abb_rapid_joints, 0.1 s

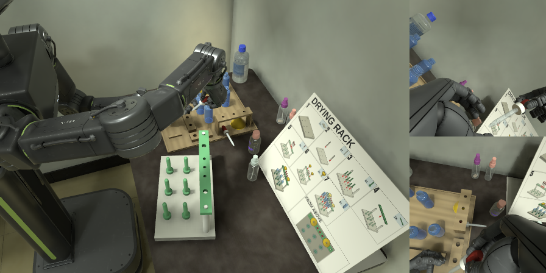R joints 111 26 -110 81 112 -68 77, 559 -46 217, -42 45 -79, 79 -24 -56, 5, tips 12 30 105, 20 48 106, 5 47 105, -9 36 47, -18 35 43. L joints 1 11 -27 111 -13 -8 120, 516 5 143, 42 -89 20, -90 -43 -1, 28, tips 12 -19 105, 19 -59 105, 6 -60 105, -9 -34 55, -18 -33 50. Torso joints 639. Base. Camera 383 -762 875, 15 65 -75, 97 -24 -1
T_ROB_R: MoveAbsJ [110.6,25.9,-109.8,81.0,111.5,-68.4,77.4], vmax, fine, tool0;
T_ROB_R: g_MoveTo 4.9;
T_ROB_R: Set_thumb [12.3,29.7,104.6];
T_ROB_R: Set_index [20.5,47.6,106.0];
T_ROB_R: Set_middle [5.2,46.8,104.9];
T_ROB_R: Set_ring [-8.8,35.7,46.9];
T_ROB_R: Set_little [-18.3,34.9,43.0];
T_ROB_L: MoveAbsJ [1.5,11.2,-26.9,110.9,-13.0,-7.7,119.6], vmax, fine, tool0;
T_ROB_L: g_MoveTo 28.2;
T_ROB_L: Set_thumb [12.3,-18.7,104.7];
T_ROB_L: Set_index [19.4,-59.2,105.1];
T_ROB_L: Set_middle [5.5,-59.7,105.3];
T_ROB_L: Set_ring [-8.6,-33.5,55.3];
T_ROB_L: Set_little [-18.2,-32.9,50.2];
Set_torso [638.7];
Set_base [0.0,0.0,0.0];

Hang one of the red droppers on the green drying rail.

T_ROB_R: MoveAbsJ [114.5,28.3,-111.8,85.5,108.5,-67.6,75.4], vmax, fine, tool0;
T_ROB_R: g_MoveTo 0.0;
T_ROB_R: Set_thumb [14.2,39.9,101.3];
T_ROB_R: Set_index [18.8,40.0,103.1];
T_ROB_R: Set_middle [4.8,43.4,103.3];
T_ROB_R: Set_ring [-9.0,35.9,46.6];
T_ROB_R: Set_little [-17.9,34.9,43.0];
T_ROB_L: MoveAbsJ [1.5,11.2,-26.9,111.0,-13.0,-7.8,119.6], vmax, fine, tool0;
T_ROB_L: g_MoveTo 28.1;
T_ROB_L: Set_thumb [12.4,-18.7,104.7];
T_ROB_L: Set_index [19.4,-59.3,105.1];
T_ROB_L: Set_middle [5.5,-60.0,105.3];
T_ROB_L: Set_little [-18.1,-32.9,50.3];
Set_base [0.0,-0.1,0.0];
